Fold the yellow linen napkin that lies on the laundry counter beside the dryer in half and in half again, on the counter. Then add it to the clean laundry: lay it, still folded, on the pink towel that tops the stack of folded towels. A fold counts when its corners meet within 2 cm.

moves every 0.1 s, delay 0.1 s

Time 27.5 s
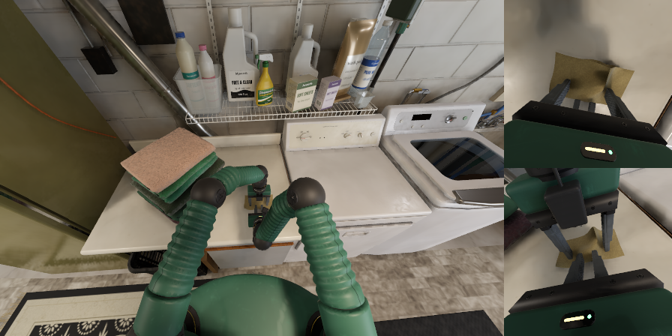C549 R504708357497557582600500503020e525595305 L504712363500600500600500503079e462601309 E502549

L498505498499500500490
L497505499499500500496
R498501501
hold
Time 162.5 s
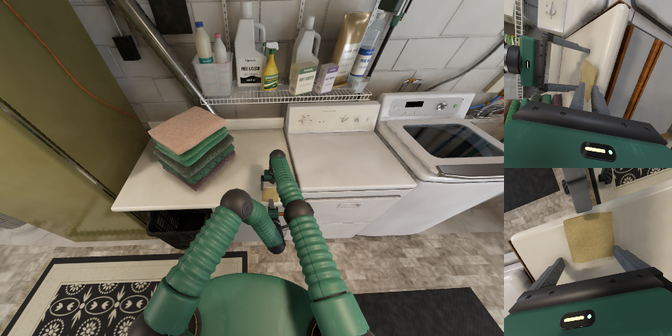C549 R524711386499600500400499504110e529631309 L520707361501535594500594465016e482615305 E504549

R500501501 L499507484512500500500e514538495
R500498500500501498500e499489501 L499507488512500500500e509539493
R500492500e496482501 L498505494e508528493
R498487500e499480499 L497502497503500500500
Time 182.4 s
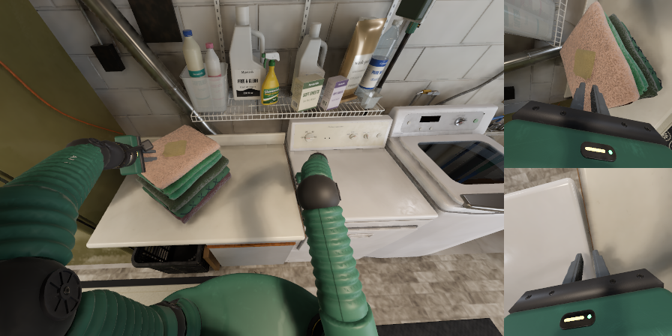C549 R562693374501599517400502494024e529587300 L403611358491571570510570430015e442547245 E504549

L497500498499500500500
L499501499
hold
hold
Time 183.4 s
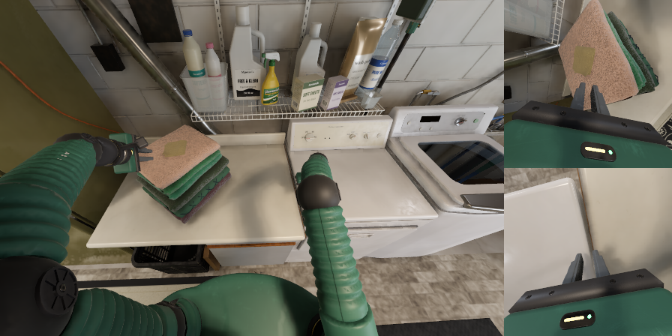C549 R562693374501599517400502494024e530587299 L402610357491572568510569428015e442547245 E504549

hold
hold
hold
hold
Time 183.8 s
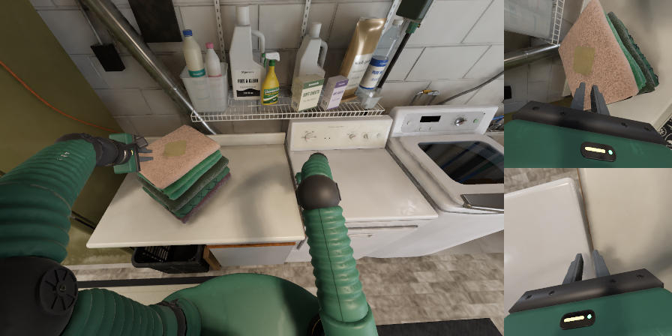C549 R562693374501599517400502494024e530587300 L402610357491572568510569428015e442547245 E504549

hold
hold
hold
hold
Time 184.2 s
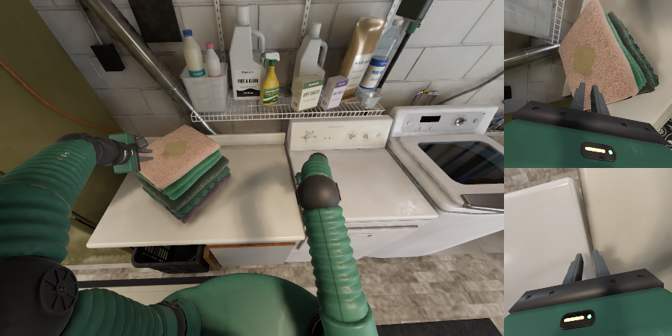C549 R562693374501599517400502494024e530587299 L402610357491572568510569428015e442547245 E504549

done
